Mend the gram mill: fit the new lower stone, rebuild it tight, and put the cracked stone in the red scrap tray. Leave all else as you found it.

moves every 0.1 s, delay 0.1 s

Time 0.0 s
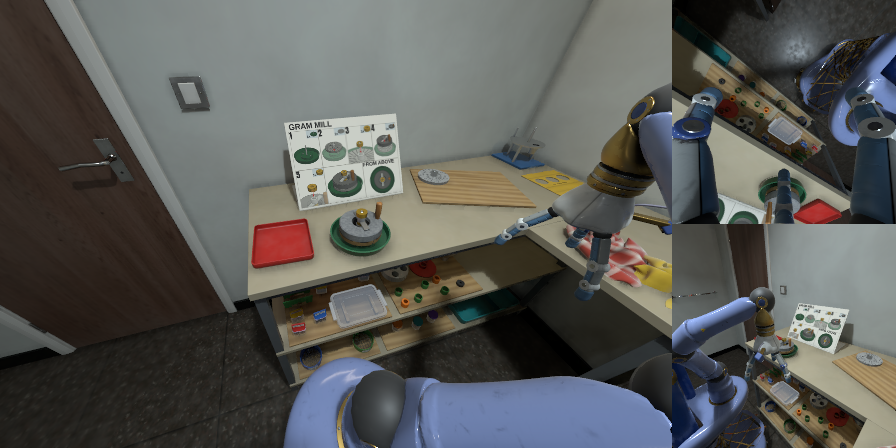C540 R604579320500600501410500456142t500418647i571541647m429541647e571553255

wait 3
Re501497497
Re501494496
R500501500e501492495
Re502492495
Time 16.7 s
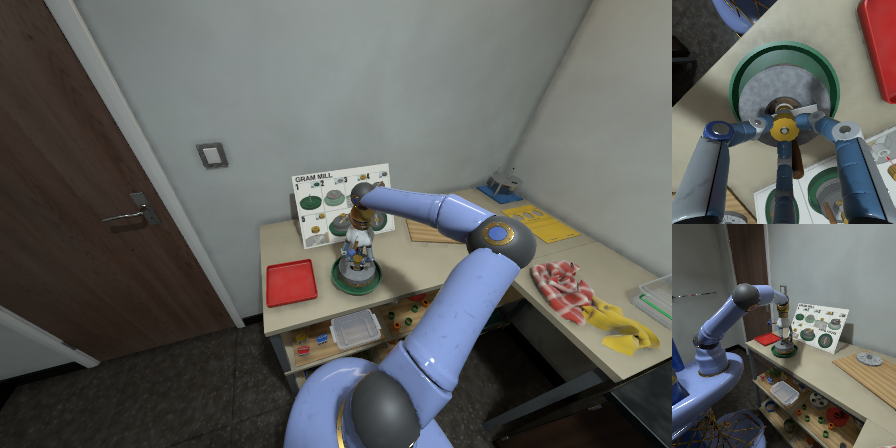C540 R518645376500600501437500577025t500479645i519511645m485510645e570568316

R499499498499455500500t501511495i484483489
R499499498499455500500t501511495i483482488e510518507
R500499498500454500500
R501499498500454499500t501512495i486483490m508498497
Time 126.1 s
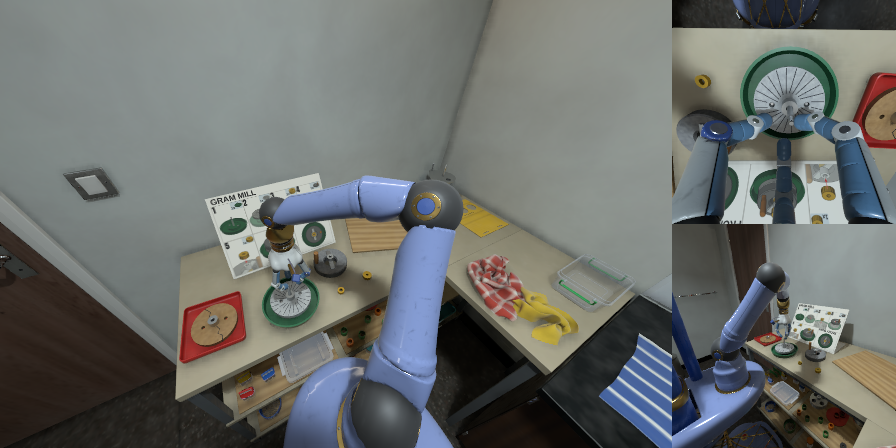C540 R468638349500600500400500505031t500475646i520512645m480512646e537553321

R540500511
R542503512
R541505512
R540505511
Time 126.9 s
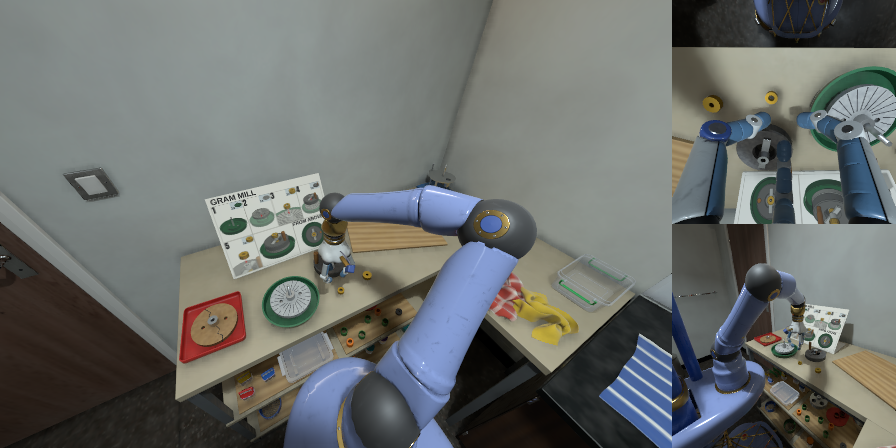C540 R499642358499600500400499506035t500474647i522513646m478513646e559556311

R511534503
R503532501
R500526500
R500519500
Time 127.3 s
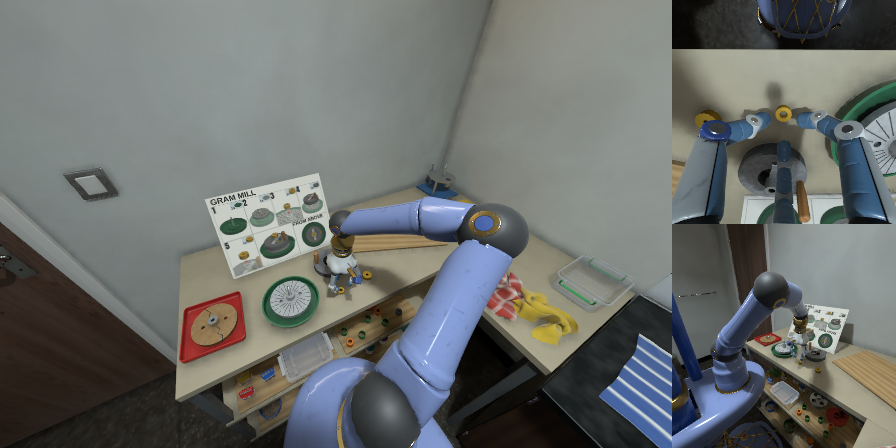C540 R505657359500600500400500506035t500474647i522513646m478513646e562560315

R500510499
hold
hold
hold
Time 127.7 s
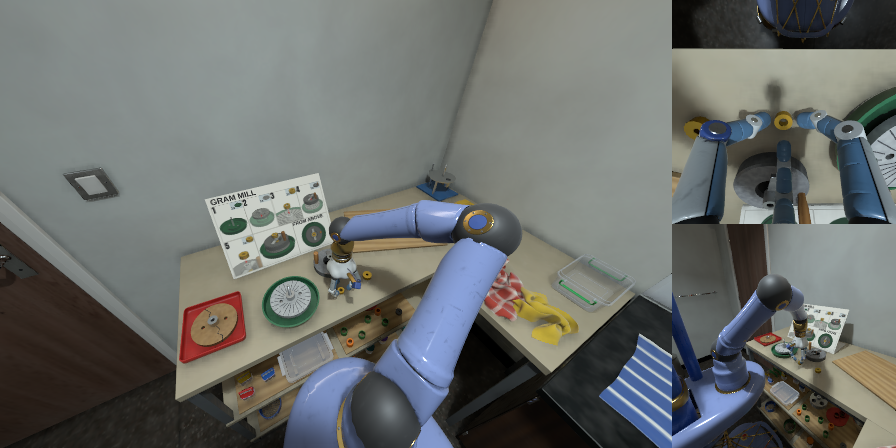C540 R505661359500600500400500506035t500474647i522513646m478513646e562562318

R500501501
R500503500
R500506500
R500507500
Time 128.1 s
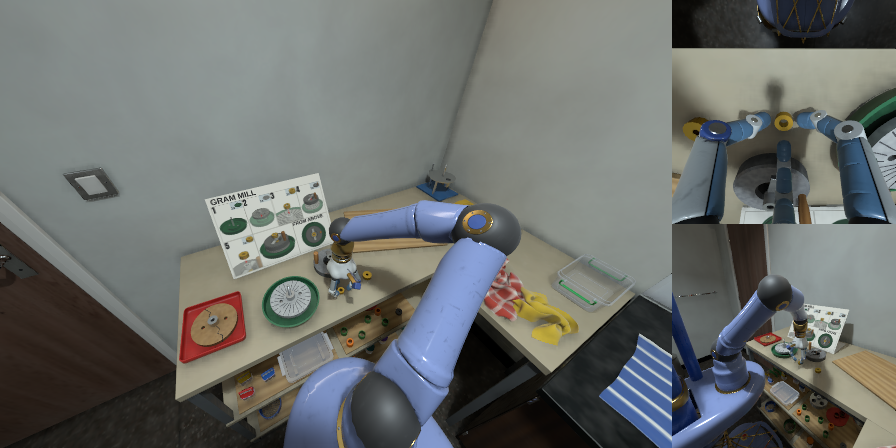C540 R505662359500600500400500506035t500474647i522513646m478513646e561562318

R500508500
R500508500
R500506500
R500504500
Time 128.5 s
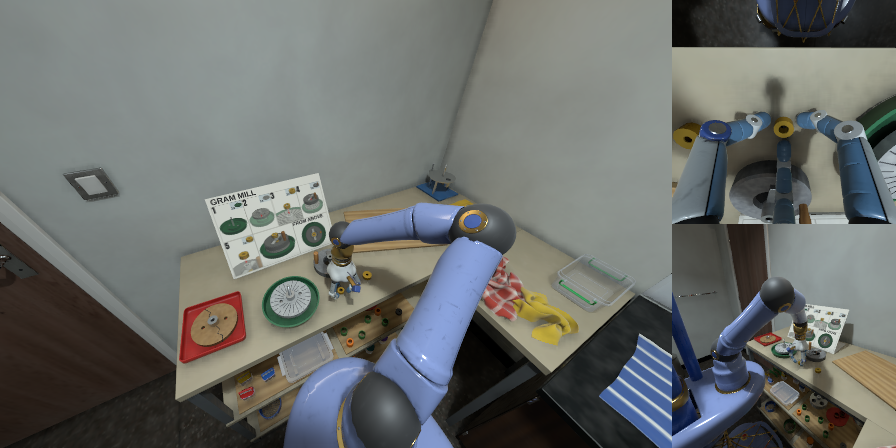C540 R505665359500600500400500506035t500474647i522513646m478513646e561564320

hold
hold
Rt500505500i496498500m504498500
Rt500511500i491495500m509495500
Rt500511500i491495500m509495500
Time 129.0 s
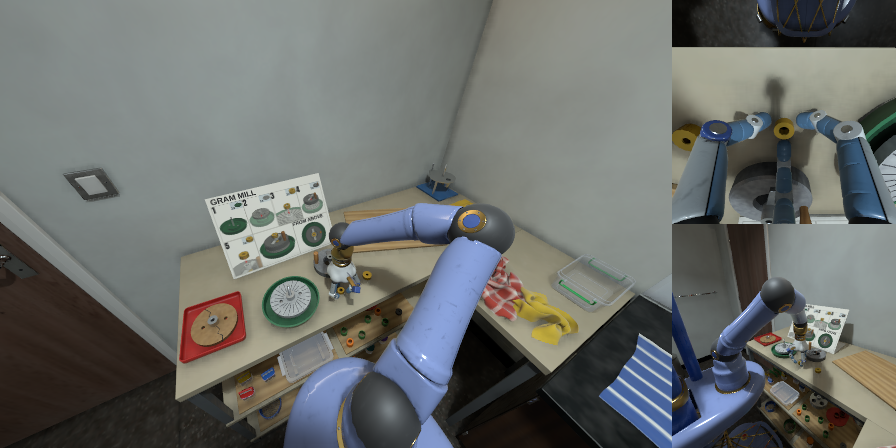C540 R505666359500600500400500506031t500476646i520512646m480512646e561564320

Rt500503499i496498499m504497499
Rt500505497i492495496m508495496
Rt500508495i489493493m512493493
Ri490494494m511494494
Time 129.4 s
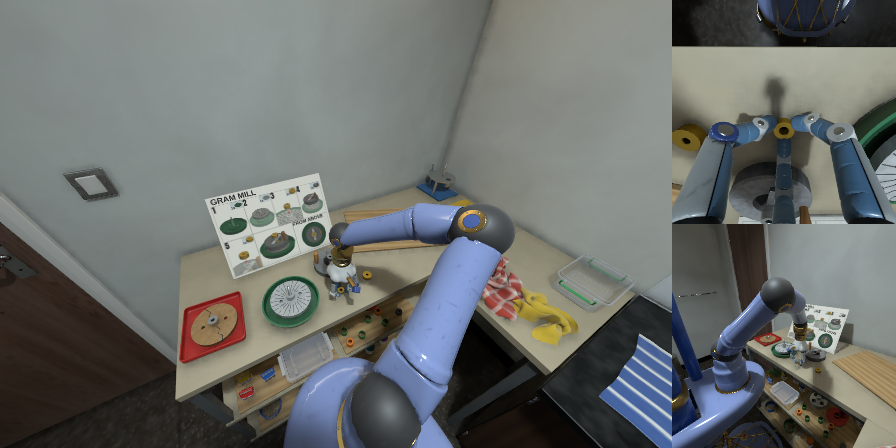C540 R505666359500600500400500506020t500482646i515509646m485509646e561564320

Ri490495495
Rm510494495
hold
hold
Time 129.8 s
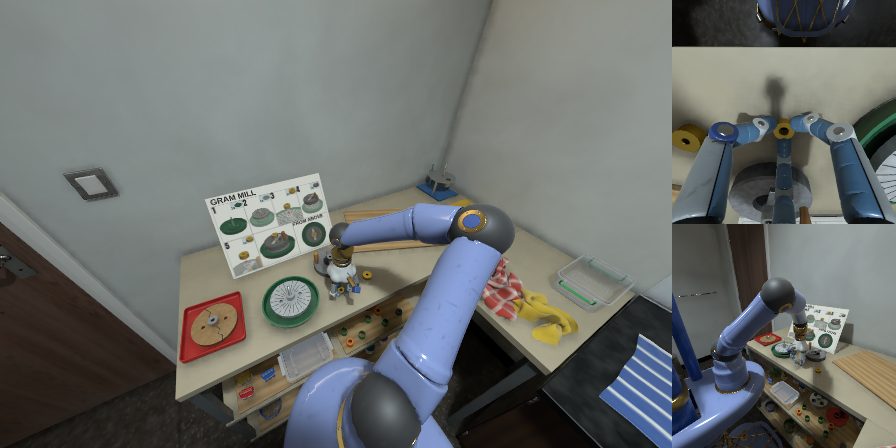C540 R505666359500600500400500506019t500483645i515508645m485509646e561564320

R500493500
R500486500
R500478500
R500473500
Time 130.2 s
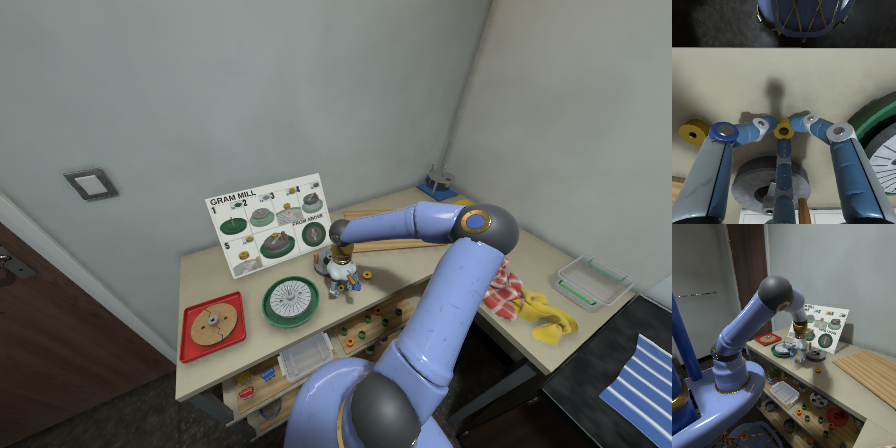C540 R505663359500600500400500506019t500483645i515508645m485509646e561563319

R500468500e503492487
R498465499
R494465498
R487468497
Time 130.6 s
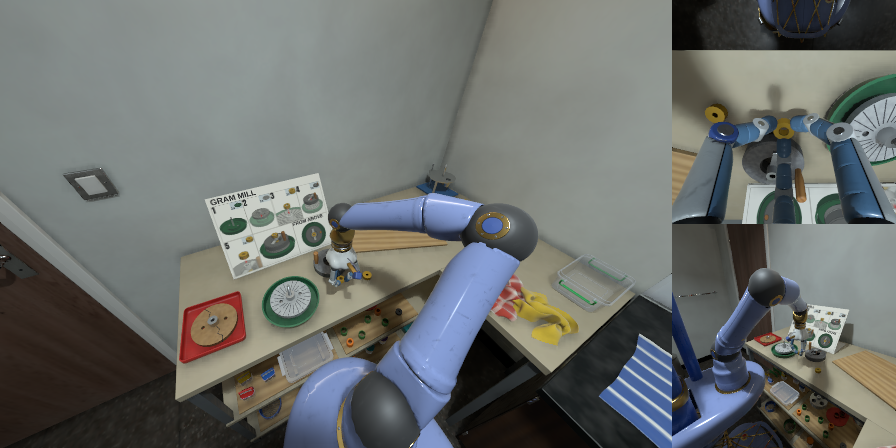C540 R504648359500600500400500506019t500483645i515508645m485509646e562559313

R479475495
R472481493
R468488492
R466494490
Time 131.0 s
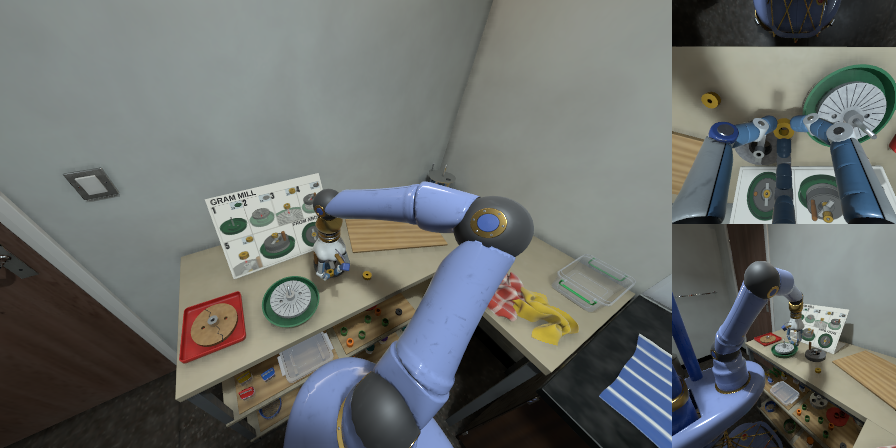C540 R495638357500600500400500506019t500483645i515508645m485509646e557554311

R465498490
R465499491
R465499491
R466500491
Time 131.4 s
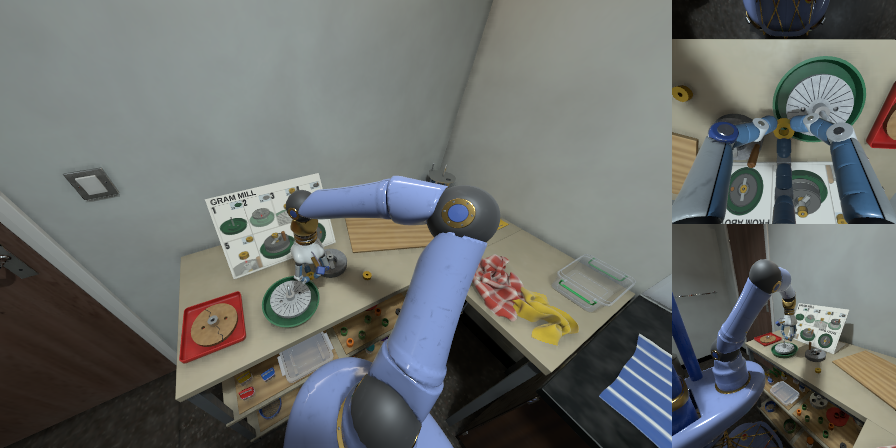C540 R479637352500600500400500506019t500483645i515508645m485509646e547552315

R468500491i491494496m510493495
R472501492
R480505494
R488508497
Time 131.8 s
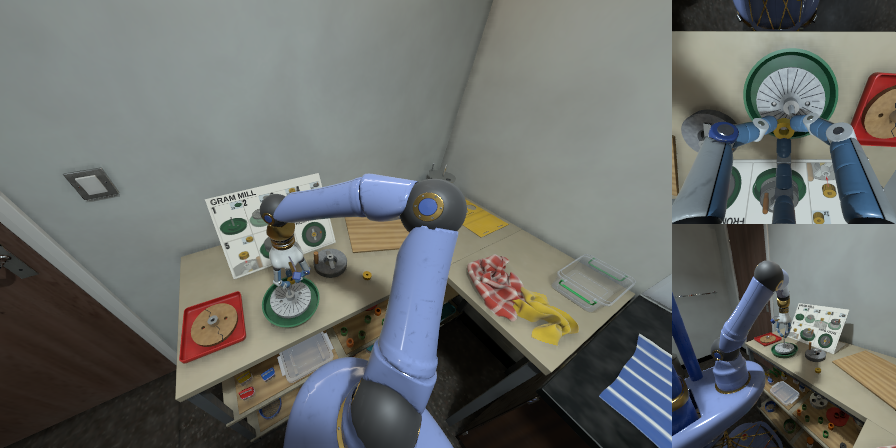C540 R466637349500600500400500506019t500483645i515508646m485509646e537552319

hold
hold
R500500500
hold
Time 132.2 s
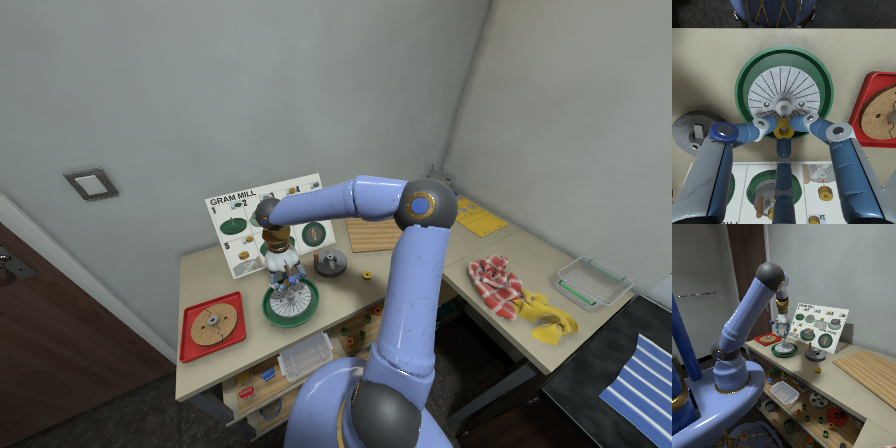C540 R464639348500600500400500506019t500482645i515508646m485509646e535553321

hold
R500501500
R500502500
R500503500
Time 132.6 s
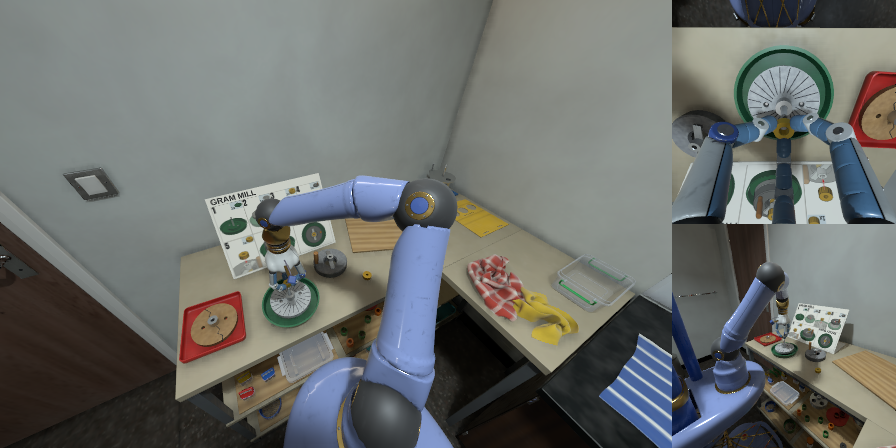C540 R464640348500600500400500506019t500482645i515508646m485509646e535553321

R500503500
R500503500
R501503500i490495495m509492495
R501504500
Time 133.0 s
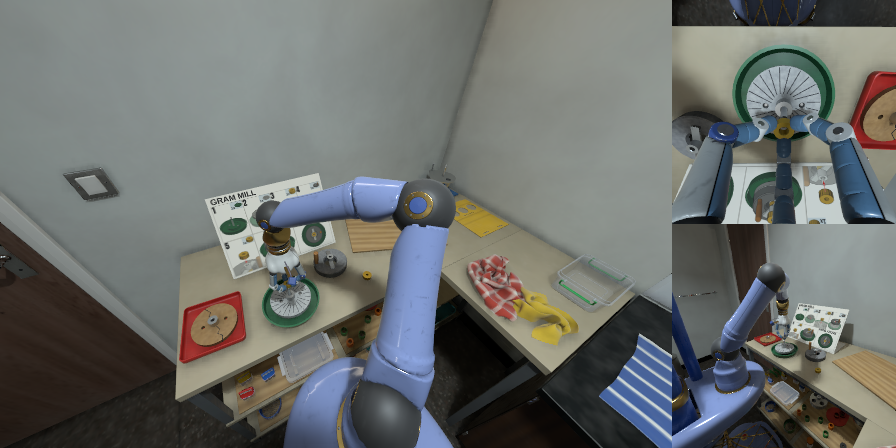C540 R464641348500600500400500506019t500482645i515508646m485508646e535553322

R500504500
R500505500
R500505500
R500505500
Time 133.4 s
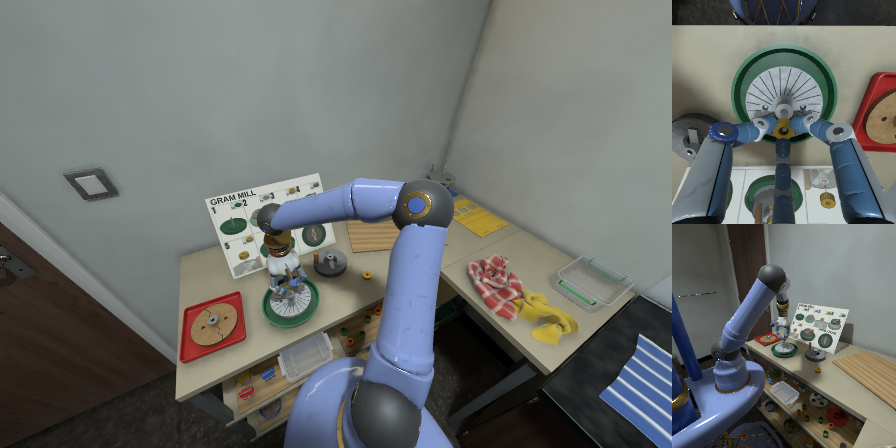C540 R464643348500600500400500506019t500482646i514508646m484508646e535554323

R500504500
R500504500
R500504500t500508497i492494495m510494494
R500504500
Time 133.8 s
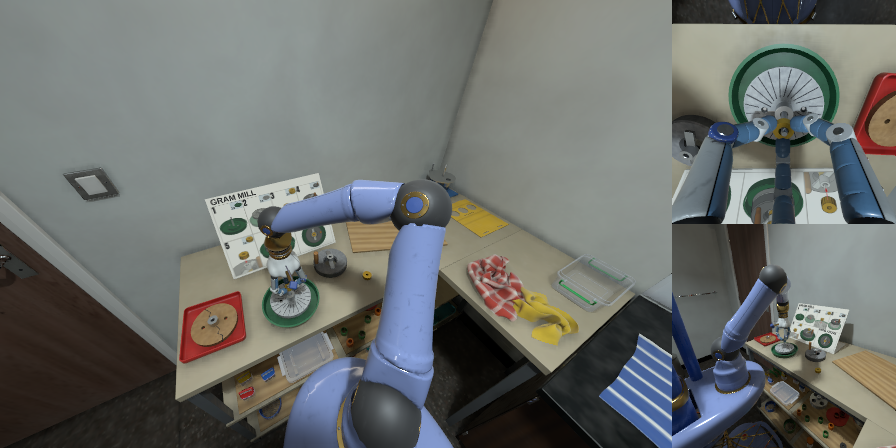C540 R464645348500600500400500506019t500482646i514508646m484507646e534554323

R501504500
hold
hold
hold
R500503500
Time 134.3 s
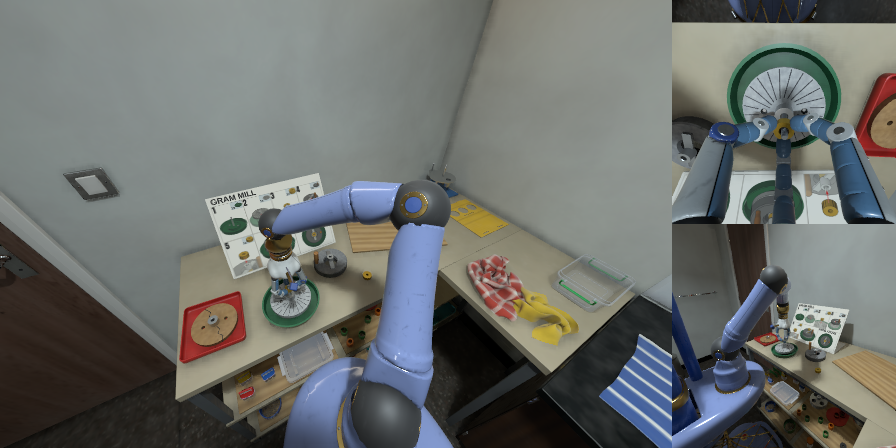C540 R464647348500600500400500506019t500482646i515508645m485508645e534555324

R500506500
R500507500
R501507500
R501507500
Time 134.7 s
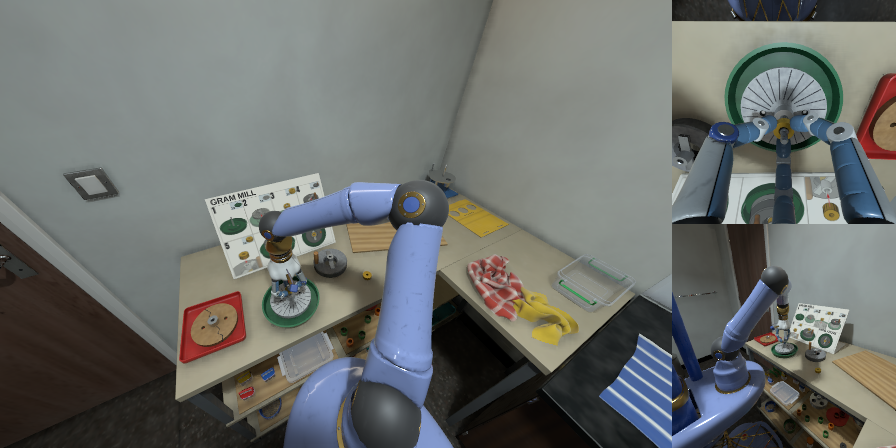C540 R464649348500600500400500506019t500482646i515508645m485508645e534555325

R500506500
R500504500
R500503500
R500503500
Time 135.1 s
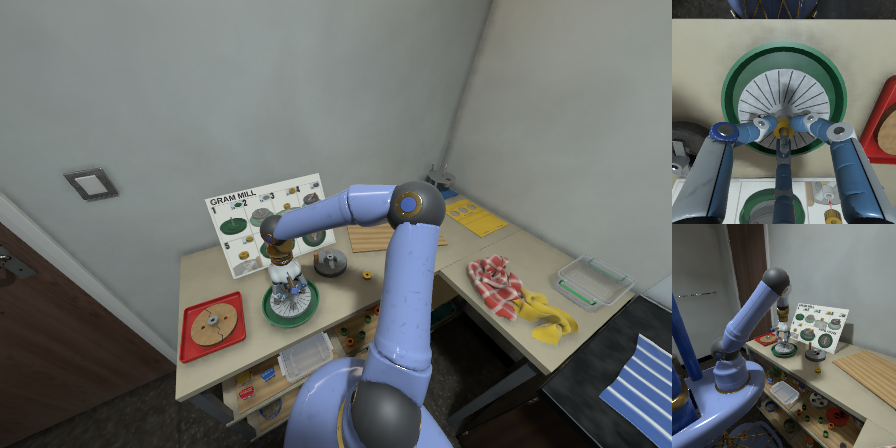C540 R464651348500600500400500506019t500482646i515508645m485508645e533556326

R501502500
R501501500
hold
R500501500
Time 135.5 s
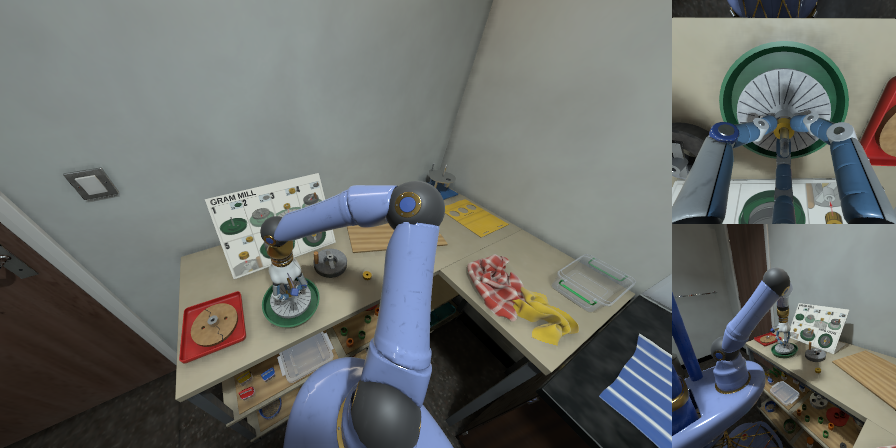C540 R464652348500600500400500506019t500483646i515508645m485508645e533557326

hold
hold
hold
Rt500504498i496497498m505497498
Rt500499500i499500500m501500500
